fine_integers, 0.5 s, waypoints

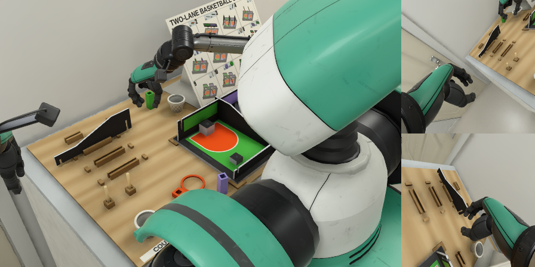R 603 -118 143, 9 -10 -99, 87 50 3, 27, tips 14 26 124, 24 68 126, 6 68 126, -10 40 66, -22 39 60. L 445 280 243, 0 0 -100, -94 34 0, 24, tips 15 -27 124, 24 -67 125, 6 -66 125, -10 -40 66, -22 -40 59. Base. Camera -110 368 707, 57 -54 -62, -69 -72 0
60258,-11839,14296,15108,26043,-644,2664,1441,2601,12445,2370,6756,12555,596,6773,12571,-1010,4005,6561,-2169,3940,5991,44470,27955,24275,-18051,25672,-53,2445,1548,-2701,12432,2383,-6653,12545,641,-6638,12549,-968,-4047,6619,-2160,-3950,5932,0,0,0

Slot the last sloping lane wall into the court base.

67296,-2210,14029,20999,21928,-1465,2669,1446,2599,12447,2373,6762,12553,598,6779,12568,-1015,4008,6541,-2146,3941,6006,44450,27942,24292,-18050,25678,-69,2452,1525,-2665,12420,2379,-6638,12542,646,-6592,12547,-969,-4046,6628,-2072,-3952,5892,-2,13,-1
